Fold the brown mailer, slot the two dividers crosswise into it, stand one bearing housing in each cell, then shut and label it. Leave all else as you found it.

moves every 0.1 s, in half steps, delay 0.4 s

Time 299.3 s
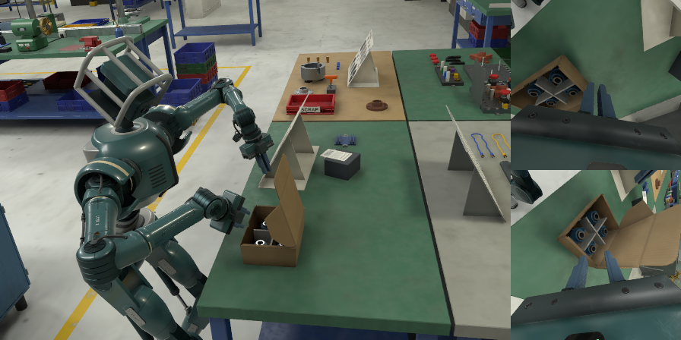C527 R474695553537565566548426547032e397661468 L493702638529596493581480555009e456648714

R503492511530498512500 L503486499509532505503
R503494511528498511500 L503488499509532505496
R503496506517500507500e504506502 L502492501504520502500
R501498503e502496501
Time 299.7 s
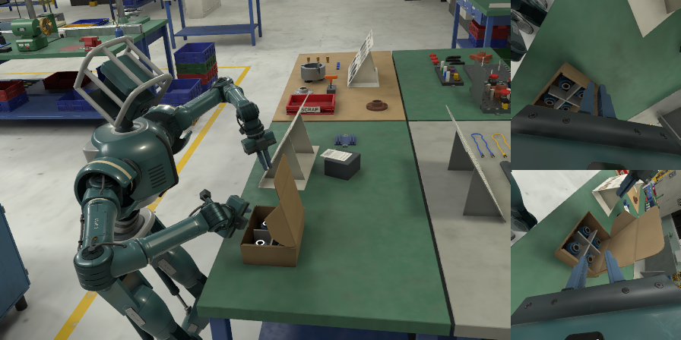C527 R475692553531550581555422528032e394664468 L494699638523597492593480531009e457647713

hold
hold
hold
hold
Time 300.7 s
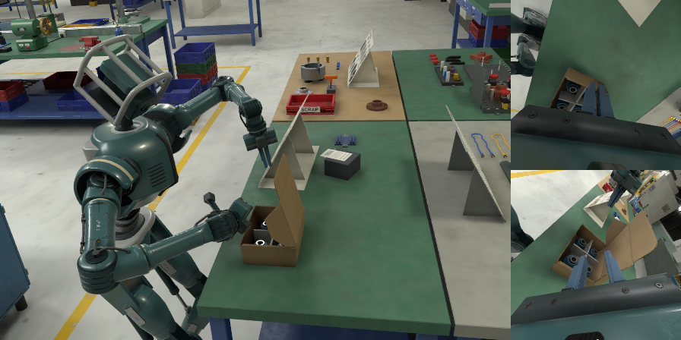C527 R475691555527539588560422516032e395667468 L494696638520598492597482513005e458646713

R503490511530500512500 L504486500507534504500
R507490508532500513500 L504486500509534505500
R505492507532500513500 L503486499509534505500
R505492507528500511500 L503488499507532504500
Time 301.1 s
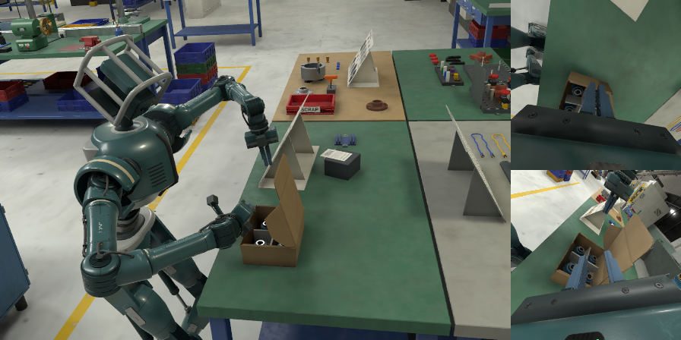C527 R476690556524527593566425505032e396670469 L495695638516599494599484496005e459645711

R503494504517500507500 L501490498505532503500
L498492495504534502500
L498494495504536502500e501492494
Re503496499 L498496495504536502500
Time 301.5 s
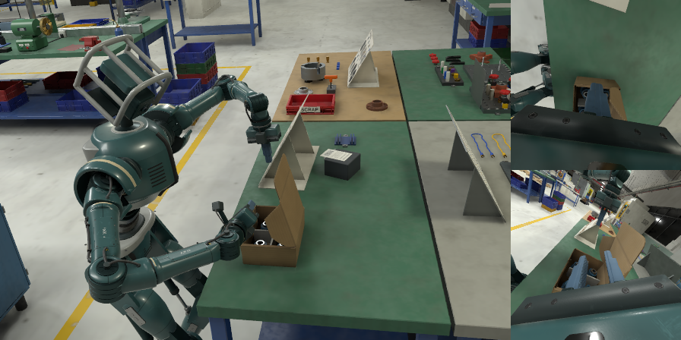C527 R477688558523506597573432488032e398676471 L496692637511599496594489469000e461644709

L498494495504534502500
L498494495502534501500
L498496495501536503500
L498496495503534504500
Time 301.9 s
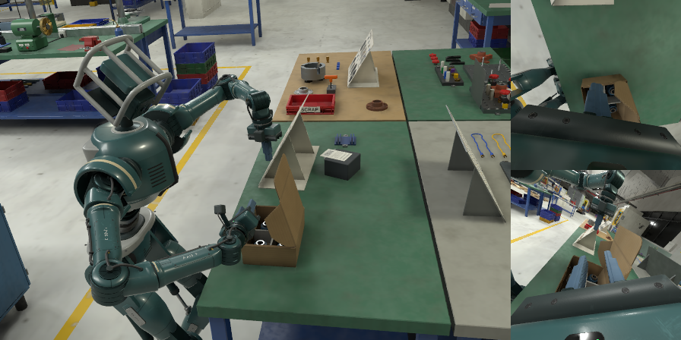C527 R477687559522500597575436483032e398679471 L496690637508600497583491445000e462643707

L498496495504534502500
L498494495502534501500
L498494495501536503500
L500494496504536502500
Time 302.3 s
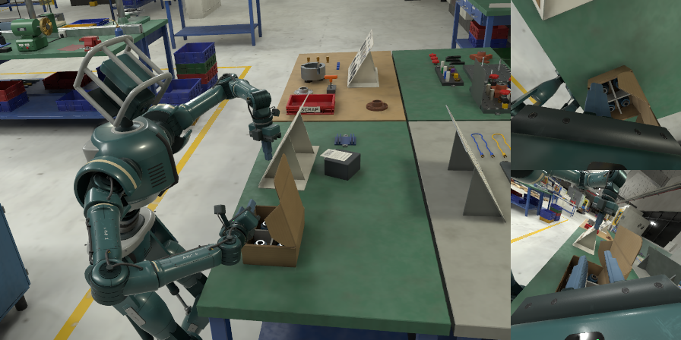C527 R477687559522500597575436483032e398678471 L495689635506600497565494425000e463642706

L500494496504534502500
L498494495503534504500
L498496495503534504500
L500496496502534501500
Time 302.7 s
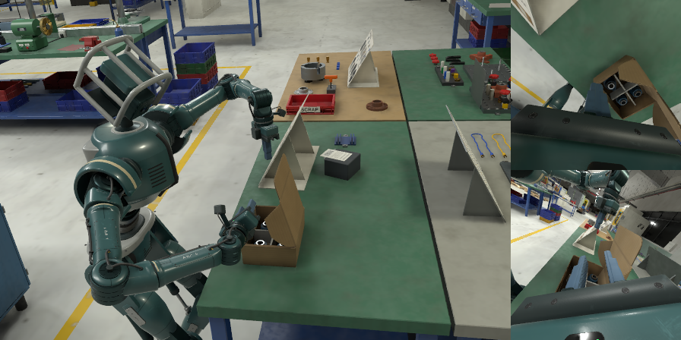C527 R477687559522500597575436483032e398678471 L495687634504600497543496410000e464642705

L500494496502534501500
L500494496504534502500
L501498498502520501500
L500500500500506500500
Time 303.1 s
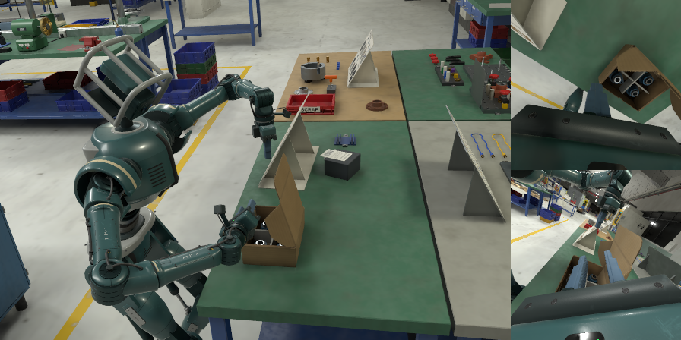C527 R477687559522500597575436483032e398678471 L495686633501600499517499402000e466642703

L500500500
hold
hold
hold
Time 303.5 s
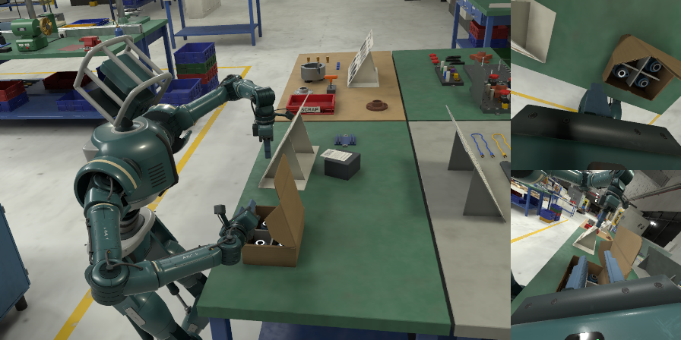C527 R477687559522500597575436483032e398678471 L495685632500600500495500400000e467642701

R504502497501500503503 L503498499498486499514e496492503
R507506492500500504496 L504498497497470496507
R503506490502500505500 L505498496497466496500
R503506490502500505491 L506498497496466498500
R504506489502500505500 L506496497496466495505
